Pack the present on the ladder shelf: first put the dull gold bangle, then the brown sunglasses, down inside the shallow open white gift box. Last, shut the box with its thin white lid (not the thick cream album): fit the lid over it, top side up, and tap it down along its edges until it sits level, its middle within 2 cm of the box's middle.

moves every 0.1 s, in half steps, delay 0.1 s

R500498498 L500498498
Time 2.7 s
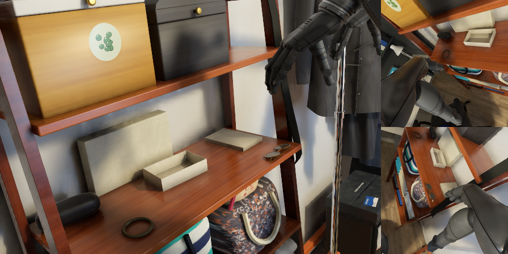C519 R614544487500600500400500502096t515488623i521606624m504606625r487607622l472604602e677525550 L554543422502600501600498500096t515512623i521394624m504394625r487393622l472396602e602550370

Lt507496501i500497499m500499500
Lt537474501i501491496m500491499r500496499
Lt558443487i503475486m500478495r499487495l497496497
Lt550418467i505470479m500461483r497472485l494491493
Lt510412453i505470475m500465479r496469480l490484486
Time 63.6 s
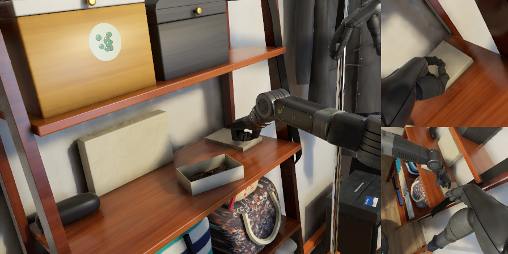C519 R614544487500600500400500502096t515488623i521606624m504606625r487607622l472604602e677525550 L537610497493599514549516414000t532422594i529390621m505460564r490462559l478462554e590572401

L517502470498504498500i500502501
L524504460498506498500
L530504451496506498500
L531508447496506498500i500504501
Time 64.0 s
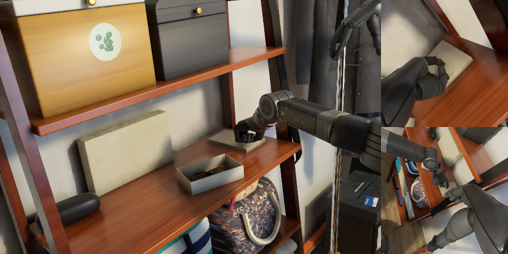C519 R614544487500600500400500502096t515488623i521606624m504606625r487607622l472604602e677525550 L540611491494599514547515413000t532422594i529388621m505460564r490462559l478462554e589571392

L533510447496508496500i500505502
L533510445496508496500i500507502
L533510445494508497500i500508503
L533512445492508497500
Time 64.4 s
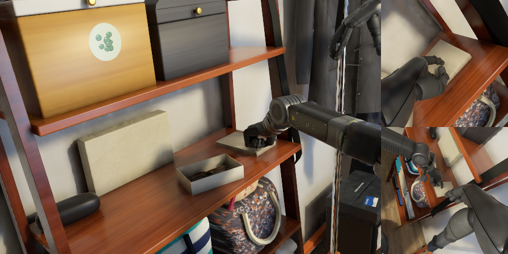C519 R614544487500600500400500502096t515488623i521606624m504606625r487607622l472604602e677525550 L546611481495599514543514411000t532422594i529384619m505460564r490462559l478462554e590571380

L531514449492508497500i499512505
L530514453492506497500i499514506
L524514458494506497500i499516506
L521512464492506497500i499519507
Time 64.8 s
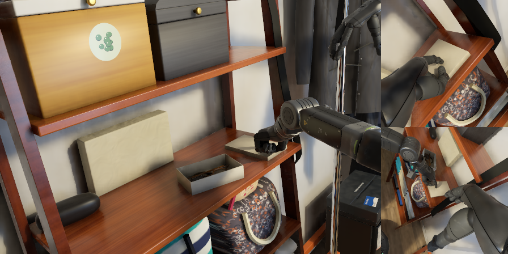C519 R614544487500600500400500502096t515488623i521606624m504606625r487607622l472604602e677525550 L552611472496599512539513409000t532422594i529381617m505460564r490462559l478462554e592572370

L514514475i499520507
L509514485i500520507
Li500521507
Li499521507
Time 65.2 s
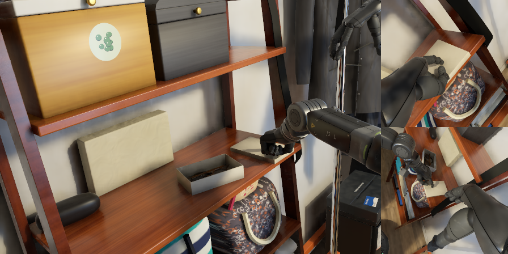C519 R614544487500600500400500502096t515488623i521606624m504606625r487607622l472604602e677525550 L554611468497599512538513408000t532422594i529384618m505460564r490462559l478462554e593572368

Li499522507
L502514496i499522507
L502500496492506499500i500521506
L502486498490512501500i499521506
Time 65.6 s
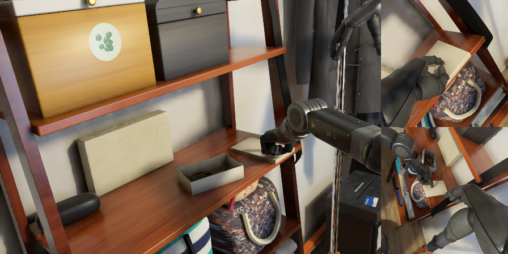C519 R614544487500600500400500502096t515488623i521606624m504606625r487607622l472604602e677525550 L554611468497599512538513408000t532422594i529385619m505460564r490462559l478462554e593572368

L499478506490522505500i499520505
L493476515491528507500i499515503
L490480521495532511500i499508501
L490482521497534510500i500492499
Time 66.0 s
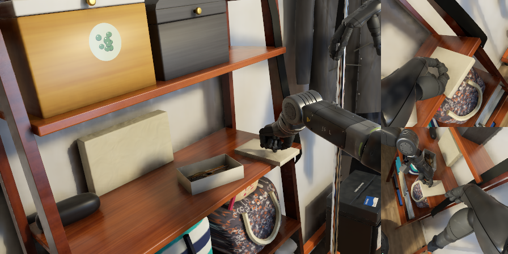C519 R614544487500600500400500502096t515488623i521606624m504606625r487607622l472604602e677525550 L553606470494600508523509403000t532422594i528408625m505460564r490462559l478462554e591573373

L490486521499534512500i501486497e491506535
L490486519499534512500i501485496e491508537
L491490515499528510500i501489497e493506533
L493494511501522506500
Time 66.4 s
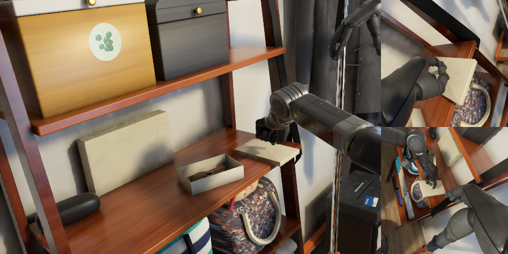C519 R614544487500600500400500502096t515488623i521606624m504606625r487607622l472604602e677525550 L551604474489599509501509400000t532422594i529396623m505460564r490462559l478462554e590574378

L497494506500512504500
hold
hold
hold
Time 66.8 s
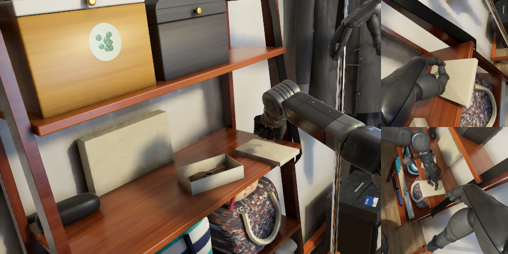C519 R614544487500600500400500502096t515488623i521606624m504606625r487607622l472604602e677525550 L550603476487599510491509401000t532422594i529390621m505460564r490462559l478462554e589575382

hold
hold
L500498498
L500498496
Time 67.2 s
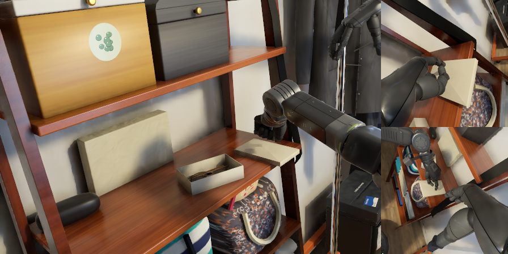C519 R614544487500600500400500502096t515488623i521606624m504606625r487607622l472604602e677525550 L550603476487599510491509401000t532422594i529390621m505460564r490462559l478462554e589575382

hold
hold
hold
Lt500502503i499499499
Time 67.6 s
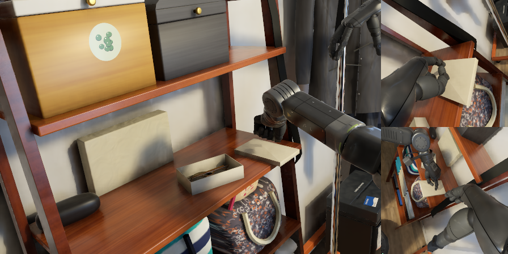C519 R614544487500600500400500502096t515488623i521606624m504606625r487607622l472604602e677525550 L550603476487599510491509401000t532422594i529390621m505460564r490462559l478462554e589575382

Lt501519519i498494496m500499514r500501506l500501501
L500498498t496559532i495487491m499480540r499494531l501503514
Lt486596517i493485490m499440549r496460554l498485544
Lt483593495i494486490m499420531r496419543l493440546
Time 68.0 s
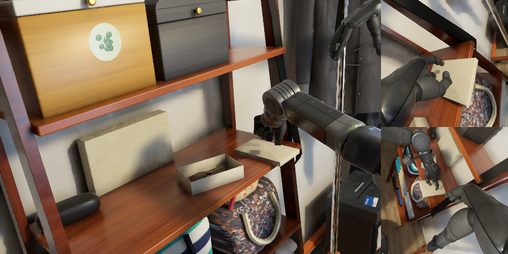C519 R614544487500600500400500502096t515488623i521606624m504606625r487607622l472604602e677525550 L550603476487599510491509401024t532456622i526381616m505452593r490463578l479466563e589575382

Lt488560483i497492493m499434506r497419517l489414516
Lt495527485m500467494r501448494l493431489
Lt498509493m500484493l499469482
Lm500492496r501490494l501490491
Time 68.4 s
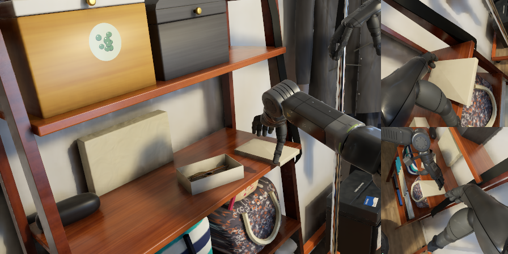C519 R614544487500600500400500502096t515488623i521606624m504606625r487607622l472604602e677525550 L550603476487599510491509401096t516535609i521371607m504376612r487377609l469382591e589575382

Lt499501498
Lr500495497l500497497
Ll500498498
Lt500497501i500502502m500502502r500502502l501502503
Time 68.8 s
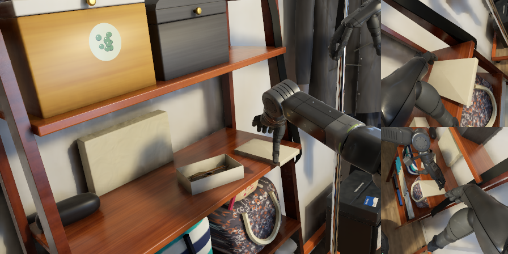C519 R614544487500600500400500502096t515488623i521606624m504606625r487607622l472604602e677525550 L550603476487599510491509401096t515537607i521370607m504370608r487370605l470376585e589575382

L500498504500510502500t500492507i500508507m500508507r500508507l502507508
L501498510498520504500t500488510i500511510m500512510r500512510l502511511
L502498518499530506500t500490508i500511509m500512509r500512509l501510509
L500498520499536508500t500492505i500506504m500506504r500505504l500505504
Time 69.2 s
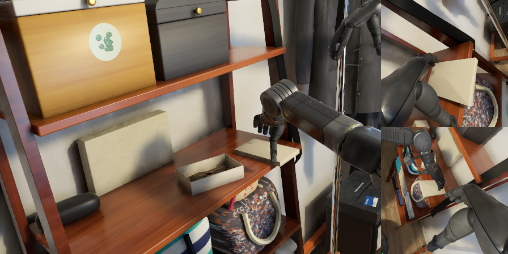C519 R614544487500600500400500502096t515488623i521606624m504606625r487607622l472604602e677525550 L549603477486598511485509402096t515530613i521377613m504377615r487376611l471383592e589576384

L500498522499538508500t500495503i500506504m500506504r500505503l500502502
L500498520499538510500t500496502r500503502
L500498520499538510500t500501500i500502501m500501500
L500500520499538508500t500494501i500509503m500505501e508490562
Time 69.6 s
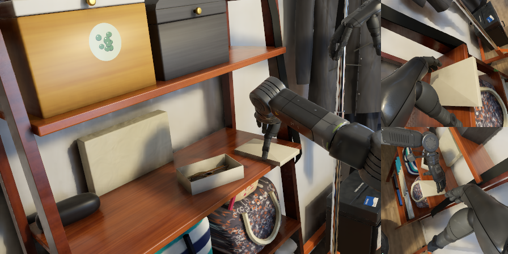C519 R614544487500600500400500502096t515488623i521606624m504606625r487607622l472604602e677525550 L549603482484598513460506409096t515521618i521385619m504385621r487385616l471388597e588578394

L500500520501538508500t500502498i500501500m500501500e512480561
L500498520501538510500t500498501i500501500m500500501e514478567
L499500514503532510500t500491503i500503501m500501500e515486549
L501506510503522510500t500499501i500497499m500499500
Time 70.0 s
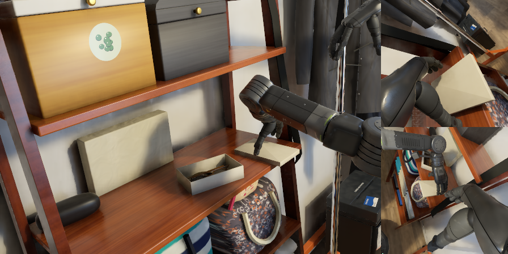C519 R614544487500600500400500502096t515488623i521606624m504606625r487607622l472604602e677525550 L548603487482596519434502425096t515520619i521389620m504387621r487386617l472388597e591575409

L500504504503512508500t500496501i500501500m500502500
Lt500506498i500496499m500498500
Lm500499500
Lt500504499
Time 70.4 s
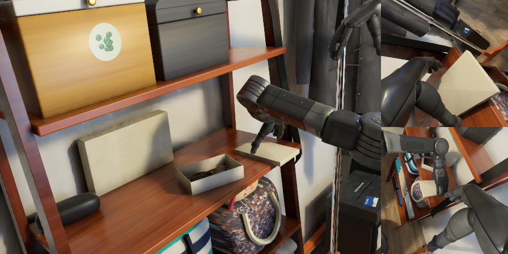C519 R614544487500600500400500502096t515488623i521606624m504606625r487607622l472604602e677525550 L548604488480595522428501430096t515517620i521388620m504387621r487386617l472388597e591575411

hold
L502502498
L502510498498500500500
L502520498
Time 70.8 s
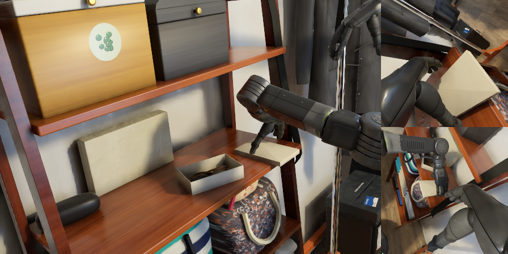C519 R614544487500600500400500502096t515488623i521606624m504606625r487607622l472604602e677525550 L548605488480595522428501430096t515520619i521387620m504387621r487386617l472388597e591575410

L502524500
L502522498
hold
hold
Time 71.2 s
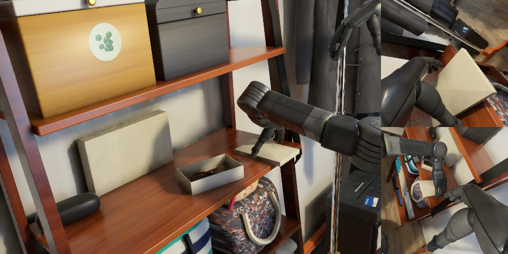C519 R614544487500600500400500502096t515488623i521606624m504606625r487607622l472604602e677525550 L548609488480596521428500430096t515520619i521387620m504387621r487386617l472388597e590578409

hold
hold
hold
Lt500494503i500506503m500505503r500505503l500510506
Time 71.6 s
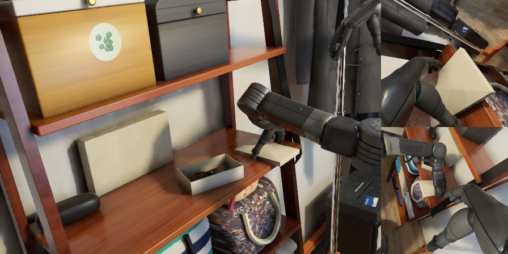C519 R614544487500600500400500502096t515488623i521606624m504606625r487607622l472604602e677525550 L549609488480596521428500430096t515520619i521387620m504387621r487386617l472388597e590578409

Lt500489505i500511505m500510504r500510504l501514509
Lt500488505i500512505m500512504r500512504
Lt500490503i500511503m500511502r500511502
Lt500499500i500498499m500501500r500504501l500499500
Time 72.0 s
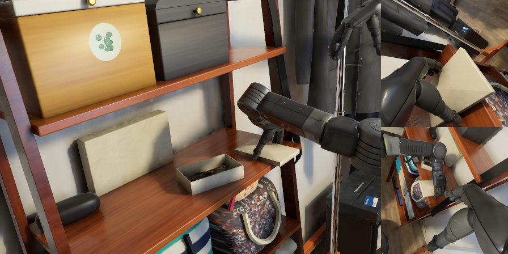C519 R614544487500600500400500502096t515488623i521606624m504606625r487607622l472604602e677525550 L549609488480596521428500430096t515512623i521395624m504395625r488395621l472401605e590578409

Lt500494502i500499500
Lt500488503i500501500m500501500
Lt500487503i500505502m500504501
Li500506502m500506501r500501500
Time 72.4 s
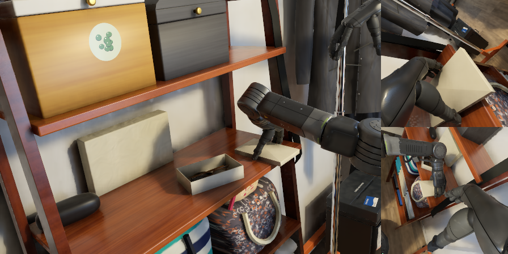C519 R614544487500600500400500502096t515488623i521606624m504606625r487607622l472604602e677525550 L549609488480596521428500430096t515510624i521394624m504395625r488399622l472401605e590577409

Lt501487503i499509503m500509501r500504500l500501500
hold
hold
hold
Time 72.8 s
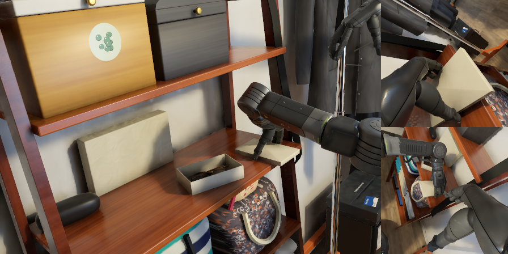C519 R614544487500600500400500502096t515488623i521606624m504606625r487607622l472604602e677525550 L549609488480596521428500430096t515510624i521395624m504396625r488402622l473405607e590577409

hold
L497484494504498498500
L493466493505494493500
L480446484509484493500
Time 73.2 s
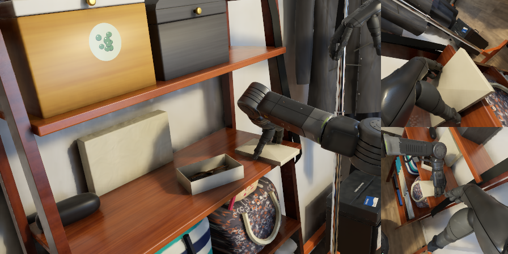C519 R614544487500600500400500502096t515488623i521606624m504606625r487607622l472604602e677525550 L548607488480596522429502430096t515510624i521395624m504397625r488402622l473405607e590577409

L472440477509476493500
L461448470509468493500
L459460468508464495500
L457476466508464497500t499486503i501507502m500506500e497488450
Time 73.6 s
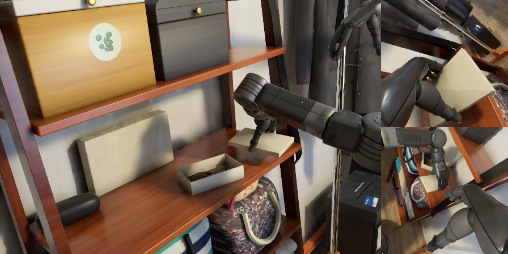C519 R614544487500600500400500502096t515488623i521606624m504606625r487607622l472604602e677525550 L543598484481595524440509420096t516510624i521395624m504397625r488402622l473405607e590574407

L458484464508464497500
L458490462506462497500
L456488462504462500500
L456488464504462500500
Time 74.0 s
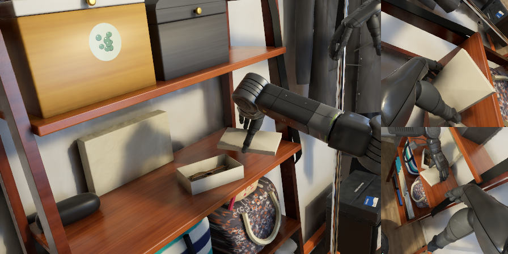C519 R614544487500600500400500502096t515488623i521606624m504606625r487607622l472604602e677525550 L533595476477595523466514407096t515510624i522396625m504397625r488402622l473405607e589572395

L459490466504462500500
L459492466504462502500
L457492466502462502500
L455494466502464502500
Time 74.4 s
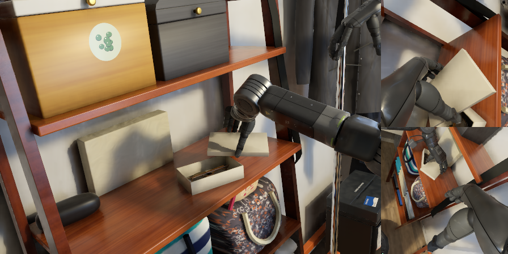C519 R614544487500600500400500502096t515488623i521606624m504606625r487607622l472604602e677525550 L525593471472594519488516402096t515510624i522396625m504397625r488402622l473405607e590571390

L457496466500464500500e507486485
L455498466500462500500e507482489
L457496466500462502500e505480491
L457500468498464502500e506484499
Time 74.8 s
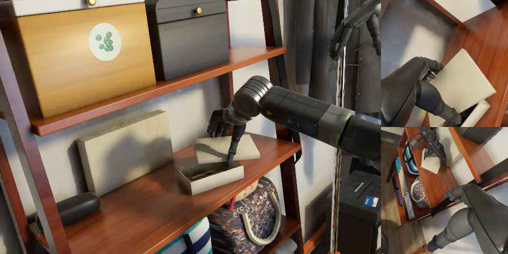C519 R614544487500600500400500502096t515488623i521606624m504606625r487607622l472604602e677525550 L515593463468594510518516403096t515510624i522396625m504397625r488402622l473405607e591568387

L457502468496464502500
L466512477494472499500
L476514482494480499500
L489512491496488498500
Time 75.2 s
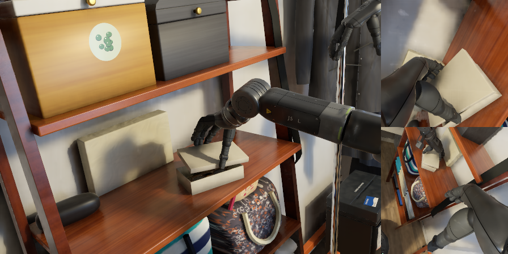C519 R614544487500600500400500502096t515488623i521606624m504606625r487607622l472604602e677525550 L507594457467594500539514409096t515510624i522396625m504397625r488402622l473405607e591566389

L498504496498496500500
hold
hold
hold
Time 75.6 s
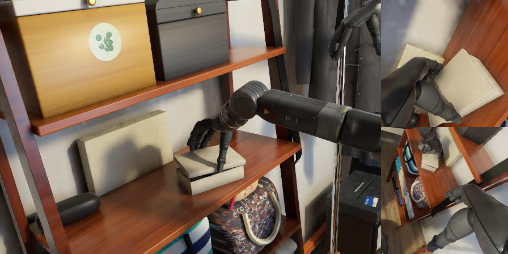C519 R614544487500600500400500502096t515488623i521606624m504606625r487607622l472604602e677525550 L506596457467594498542512410096t515510624i522396625m504397625r488402622l473405607e591566390

Lt500487503i499506502m501507501
hold
L506502497502500500500
L508504497504500498500
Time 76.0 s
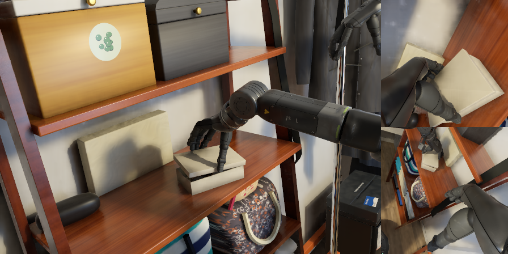C519 R614544487500600500400500502096t515488623i521606624m504606625r487607622l472604602e677525550 L506596457467594498541512410096t515510624i521395624m504397625r488402622l473405607e591566390

L506508497
L504508498
L502510498502500500500
L500508498
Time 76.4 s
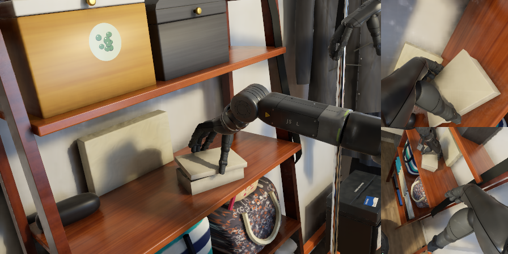C519 R614544487500600500400500502096t515488623i521606624m504606625r487607622l472604602e677525550 L507598457468595499542513410096t515511624i521395625m504397625r488402622l473404607e591567388

L496504500
L492500501500500498500
L494498503
L498500500498500498500
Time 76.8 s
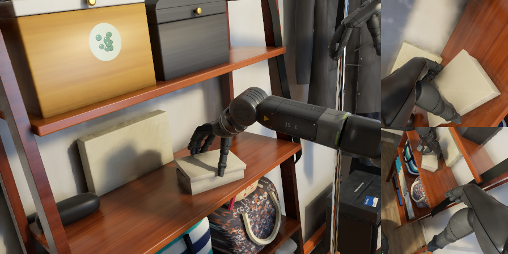C519 R614544487500600500400500502096t515488623i521606624m504606625r487607622l472604602e677525550 L506599457469595500542514410096t515511624i521395625m504397625r488402622l473404607e590568389

L500502500496500496500
L500506498493500493500
L500508500493500491500
L500510502491500491500
